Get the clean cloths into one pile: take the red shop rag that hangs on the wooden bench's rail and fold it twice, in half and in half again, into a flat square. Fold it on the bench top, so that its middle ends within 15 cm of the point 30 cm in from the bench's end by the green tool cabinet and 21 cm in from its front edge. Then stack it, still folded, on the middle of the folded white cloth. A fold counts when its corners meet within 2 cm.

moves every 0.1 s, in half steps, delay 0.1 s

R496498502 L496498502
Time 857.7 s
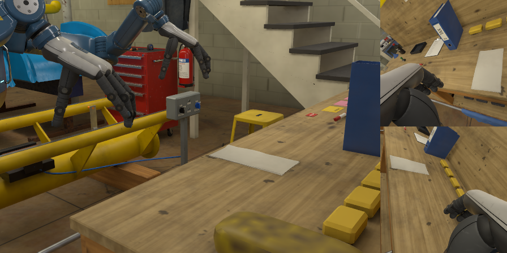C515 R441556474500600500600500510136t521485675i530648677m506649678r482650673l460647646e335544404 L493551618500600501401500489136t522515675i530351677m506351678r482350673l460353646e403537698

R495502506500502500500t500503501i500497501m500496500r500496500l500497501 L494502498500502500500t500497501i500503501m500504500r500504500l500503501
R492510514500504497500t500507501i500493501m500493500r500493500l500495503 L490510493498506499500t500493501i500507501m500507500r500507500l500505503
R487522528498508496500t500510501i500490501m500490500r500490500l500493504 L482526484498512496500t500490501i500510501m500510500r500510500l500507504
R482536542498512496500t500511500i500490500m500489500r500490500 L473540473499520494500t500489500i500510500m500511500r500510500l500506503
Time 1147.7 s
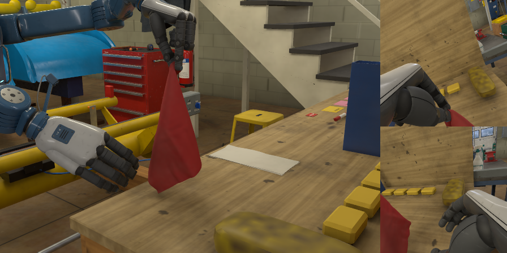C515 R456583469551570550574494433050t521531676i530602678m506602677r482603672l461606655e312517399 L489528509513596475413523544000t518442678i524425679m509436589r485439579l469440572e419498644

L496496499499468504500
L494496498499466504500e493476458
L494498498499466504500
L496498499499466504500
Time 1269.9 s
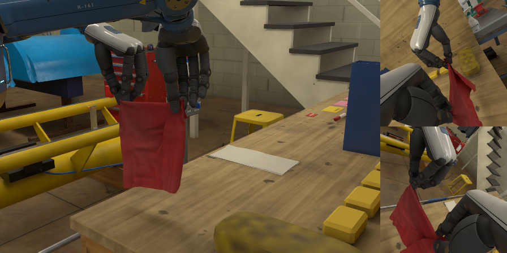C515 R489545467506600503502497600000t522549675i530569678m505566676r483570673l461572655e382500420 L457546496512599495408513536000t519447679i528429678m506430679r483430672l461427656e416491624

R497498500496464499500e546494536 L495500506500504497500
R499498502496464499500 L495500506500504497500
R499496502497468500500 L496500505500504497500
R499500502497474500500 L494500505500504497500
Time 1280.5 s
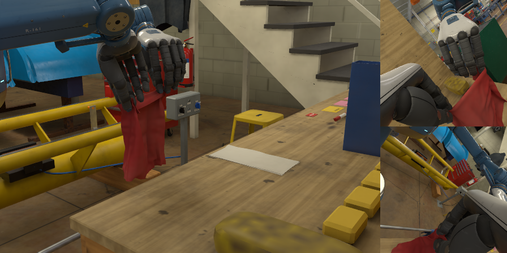C515 R457550493523595520469488594000t523550675i530570678m505566676r483570673l461572655e359508407 L478546527521592467463538584000t520446679i528429678m506430679r483430672l461427656e415503675

R488502503
R491500499
hold
hold
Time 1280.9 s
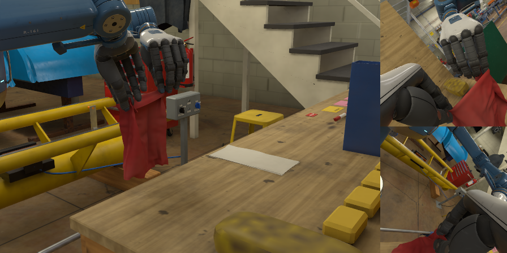C515 R456551495524595521469487594000t523550675i530570678m505566676r483570673l461572655e359508407 L479546527521592466464539585000t520446679i528429678m506430679r483430672l461427656e414504676

hold
hold
hold
hold
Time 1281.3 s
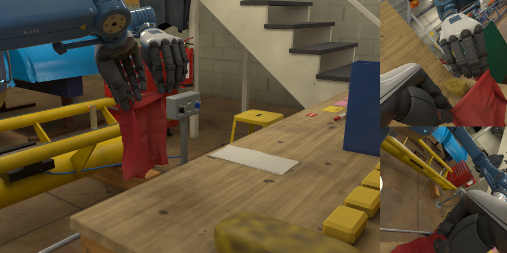C515 R456551495524595521469487594000t523550675i530570678m505566676r483570673l461572655e359508407 L479546527521592466464539585000t520446679i528429678m506430679r483430672l461427656e414504676

hold
hold
hold
hold
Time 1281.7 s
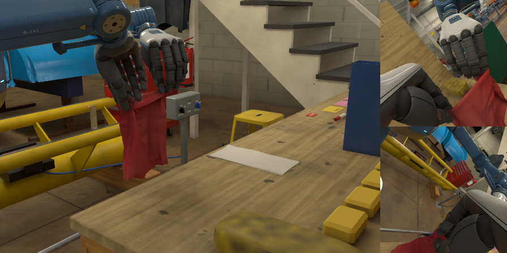C515 R456551495524595521469487594000t523550675i530570678m505566676r483570673l461572655e359508407 L479546527521592466464539585000t520446679i528429678m506430679r483430672l461427656e414504676

hold
hold
hold
hold
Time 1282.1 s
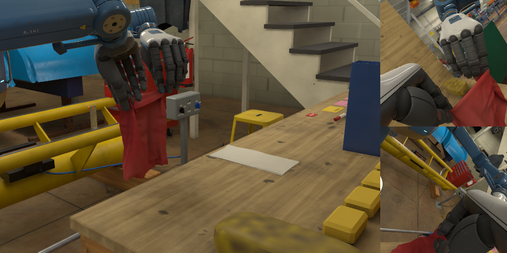C515 R456551495524595521469487594000t523550675i530570678m505566676r483570673l461572655e359508407 L479546527521592466464539585000t520446679i528429678m506430679r483430672l461427656e414504676

hold
hold
hold
hold
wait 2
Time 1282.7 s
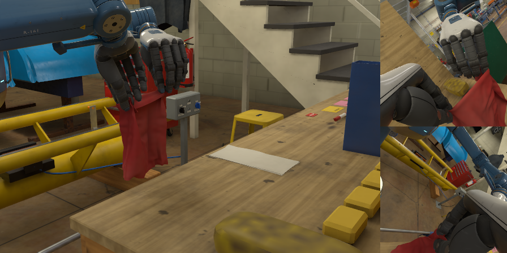C515 R456551495524595521469487594000t523550675i530570678m505566676r483570673l461572655e359508407 L479546527521592466464539585000t520446679i528429678m506430679r483430672l461427656e414504676

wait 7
R487502501 L504500518
R479506505 L498502523
R471510513 L488504531
R462514522 L480504538
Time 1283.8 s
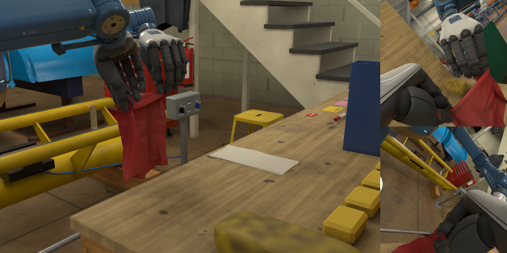C515 R455551496524595521469487594000t523550675i530571678m505566676r483570673l461572655e358509407 L478547528521592466464539585000t520446679i528429678m506430679r483430672l461427656e414504677

R456518527 L471508543502500497500
R451522531 L468510548
R453526528 L470516545
R459532522 L476522540
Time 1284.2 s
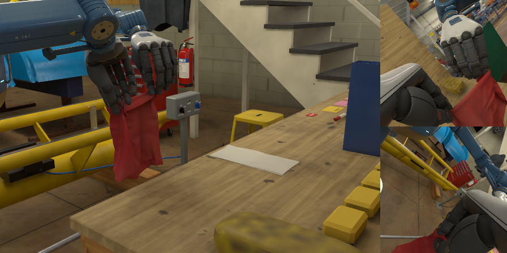C515 R447555502524595521469487594000t523550675i530571678m505566676r483570673l461572655e354510405 L470549534522592466465539585000t520446679i528429678m506429679r483430672l461427656e411505685

R468542514500498503500 L488534531e493520520
R475552507 L498542523e496524512
R484558501 L508548516e499528504
R490562497 L513554509e502530497
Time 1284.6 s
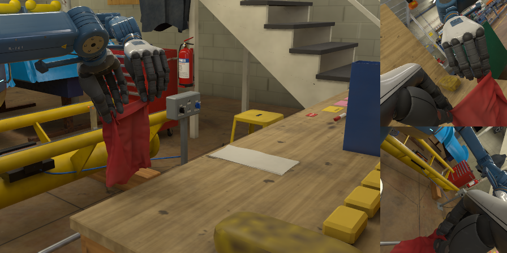C515 R442563506524595521469487594000t523550675i530571678m505566676r483570673l461572655e352511404 L465556538522592466465539585000t520446679i528429678m506429679r483430672l461427656e410510690

R495560494e508506503 L517554507e506530492
R498558489 L521552505e505534486
R503552485 L527546500e507530480
R507548483 L532546493e510522473
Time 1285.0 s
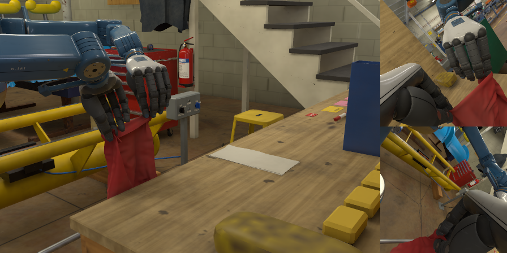C515 R443575506524595522469486594000t523550675i530571678m505566676r483570673l461572655e352513404 L466568537521592467465539585000t520446679i528429678m506429679r483430672l461427656e410517688

R514542478 L540542489e511522468
R517538473 L543540484e511520464
R520536472 L546536484e512518459
R519536474 L546536484e510518463
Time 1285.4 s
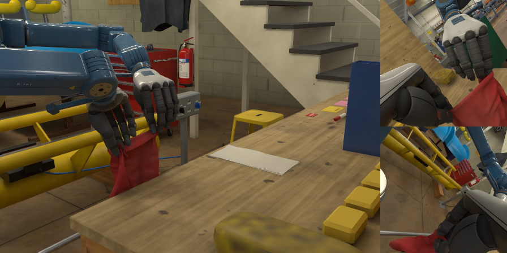C515 R448584502523595522469486594000t523550675i530571678m505566676r483570673l461572655e355514405 L472578532520592467465539585000t520446679i528429678m506429679r483430672l461427656e413522681

R519534474 L545538486e510518458
R519534474 L545538486e510520455
R520532472 L546534484e509518453
R521530471 L546532484499496494500e508518454
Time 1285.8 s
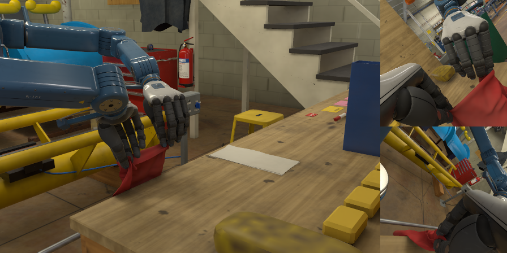C515 R454591497523595522469486594000t523550675i530571678m505566676r483570673l461572655e359515407 L480587526520592467465538585000t520446679i528429678m506429679r483430672l461427656e415525672

R522526469 L546528484
R524524470 L546526484499496494500
R524520470 L549520483
R522520469 L547520482499496494500
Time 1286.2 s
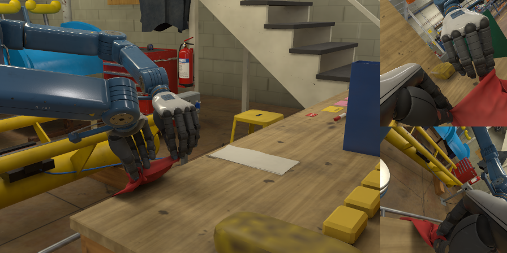C515 R461597491523595522469486594000t523550675i530570678m505566676r483570673l461572655e363516409 L488594519521592466465539585000t520446679i528429678m506429679r483430672l461427656e417529663

R525520469 L547518482
R526518467 L548518485499496494500
R525518469 L548520485500494493500
R525518469 L549520483499494492500
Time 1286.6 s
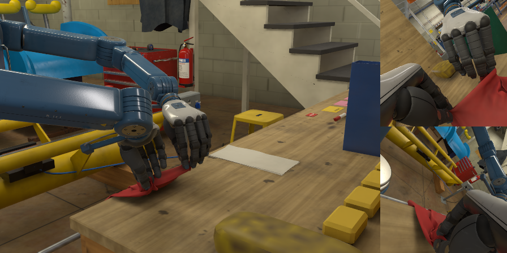C515 R469601485523595522469486594000t523550675i530570678m505566676r483570673l461572655e368518411 L496599513521591465464540584000t520446679i528429678m506429679r483430672l461427656e418534652

R523518468 L546518484
R522518469 L544518487
R521516471 L543516489
R520512472e533506519 L543512489499496494500
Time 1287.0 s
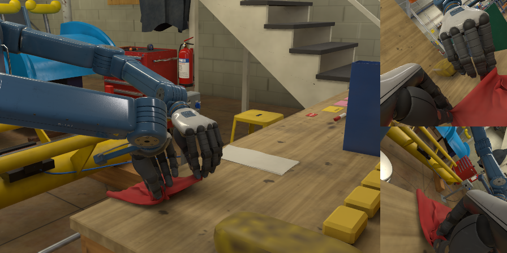C515 R476605479523595522469486594000t523550675i530570678m505566676r483570673l461572655e374520414 L504603506523591465464541584000t520446679i528429678m506429679r483430672l461427656e416542641

R519510474e535504520 L540512492
R516506474e529508518 L536510494
R516506474e530510519 L535508496502496494500
R516508474e534506522 L535508496
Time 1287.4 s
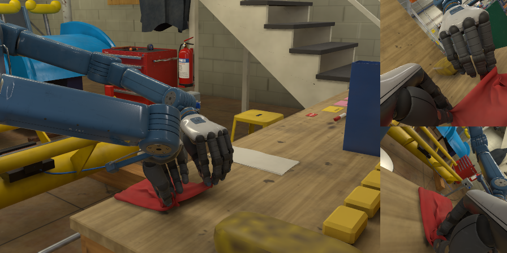C515 R483607474523595522469486594000t523550675i530570678m505566676r483570673l461572655e379521417 L511606501523590464464542583000t520446679i528429678m506429679r483430672l461427656e414547629

R514506478 L534508497
R508506481 L529508501
R502506484 L521506505
R498502489 L515502511
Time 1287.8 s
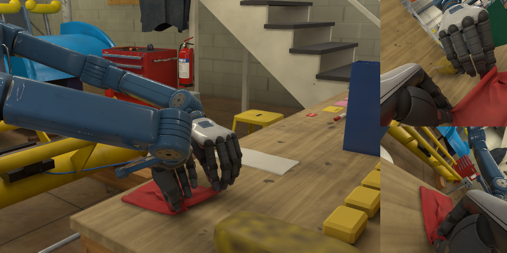C515 R488608470523595522469486594000t523550675i530570678m505566676r483570673l461572655e383521420 L516608497524590464464542583000t520446679i528429678m506429679r483430672l461427656e411549617

L512500514
hold
hold
hold
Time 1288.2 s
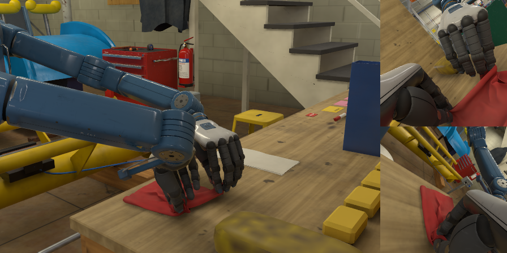C515 R489608469523595521469487594000t523550675i530570678m505566676r483570673l461572655e384522421 L517608496524590464464542583000t520446679i528429678m506429679r483430672l461427656e411549613

hold
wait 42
L506498519
hold
hold
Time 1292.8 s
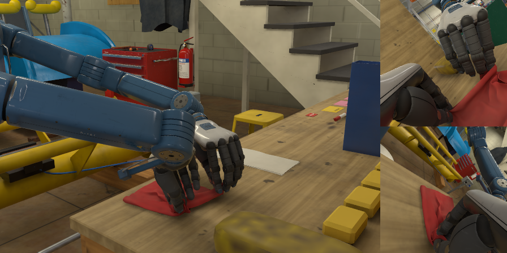C515 R489608469524595521469487594000t523550675i530570678m505566676r483570673l461572655e384522421 L517608496524590464464542583000t520446679i528429678m506429679r483430672l461427656e411549614

Rt501517495i499486495m501498499r500501500l500501500 Lt505466487i500516494m500508496r500499501l499499500
Rt500507498i500499499m500509501r499510501l498509501 Lt503481492i501498500m500496498r499490502l498492501
Rt499489501i500519502m500521502r499528502l498523501 Lt501510498i501481501m499479500r499481501l497477501
Rt499479502i500534501m500538504r500530500l498530500 L507496517t501523499i499469499m500467499r500468500l499469500
